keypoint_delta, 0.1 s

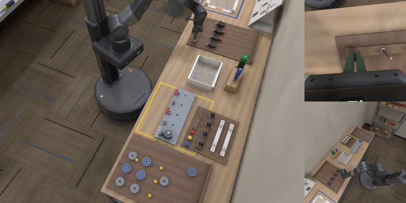R 330 1359 1361, 0 100 1, 40 0 92, 7. Base. Camera 2189, 0 86 50, 100 0 0

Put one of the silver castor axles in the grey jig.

R500490499502501507497501495 B500500500
